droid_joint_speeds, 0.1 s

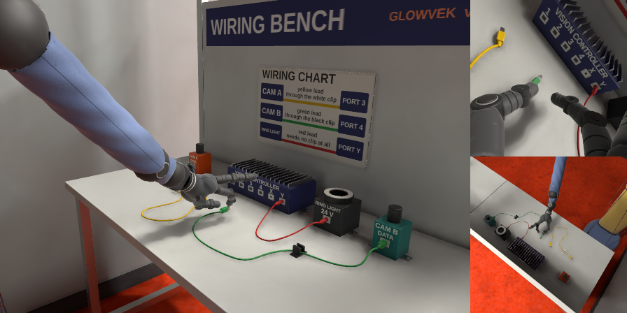R joints 45 74 -90 96 11 -11 128, 777 -571 57, 81 18 -56, 52 -67 54, 76, tips 0 -28 177, 15 127 155, -15 15 178. Torso joints 928. Base. Camera 87 -1428 518, 63 73 -28, 76 -65 1

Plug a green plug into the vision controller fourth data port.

[-0.08, -0.05, 0.10, -0.20, -0.03, 0.61, 0.56, 0.50, 0.000, 0.000, 0.000, 0.000, 0.000, 0.000, 0.000, 0.000, 0.000, 0.000, 0.000, 0.000, 0.00]
